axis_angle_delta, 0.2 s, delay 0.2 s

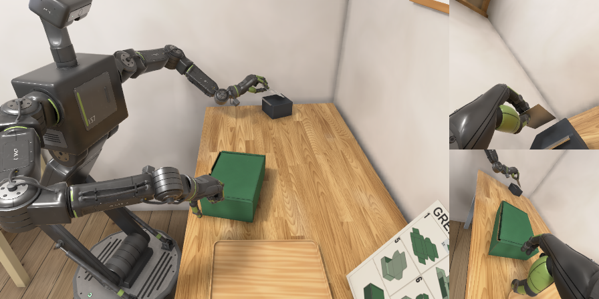R 528 -139 918, 6 17 -98, 33 93 18, 60, tips 15 9 124, 24 84 125, 6 84 125, -10 40 66, -21 39 59. L 501 667 947, 68 59 -44, -33 -28 -90, 0, tips 15 -41 123, 23 -52 125, 6 -53 125, -10 -42 56, -22 -41 51. Base. Camera 827 -749 1543, -30 78 -55, 94 34 -5

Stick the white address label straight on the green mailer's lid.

right index: 0.0 0.0 0.0; middle: 0.0 0.0 0.0; ring: 0.0 0.0 0.0; little: 0.0 0.0 0.0
left position: -0.4 -1.3 2.7; rotation: 0.65 -0.76 0.04 1.3; thumb: 0.1 -0.8 -0.3; index: -0.1 0.5 -0.2; middle: 0.0 0.4 -0.2; ring: 0.0 0.0 0.0; little: 0.0 0.0 0.0
base: 0.0 0.0 0.0
